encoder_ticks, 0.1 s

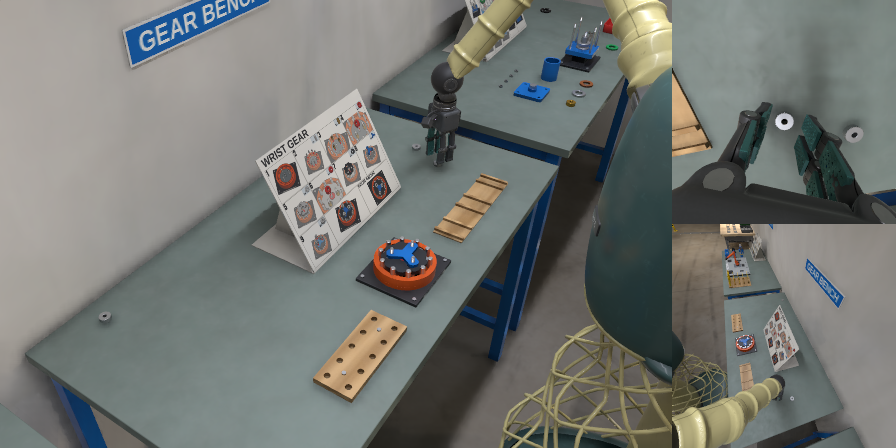R joints 153 57 -19 113 -72 -36 -22, 514 -612 47, -1 0 -100, 63 -78 0, 42. Torso joints 734. Base. Camera 456 971 1019, 18 -76 -62, -98 -22 -1
3784,2692,1835,3339,1225,1637,1800,42,734,0,0,2048

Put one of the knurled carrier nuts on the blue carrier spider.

3782,2693,1836,3338,1225,1638,1800,36,734,0,0,2048
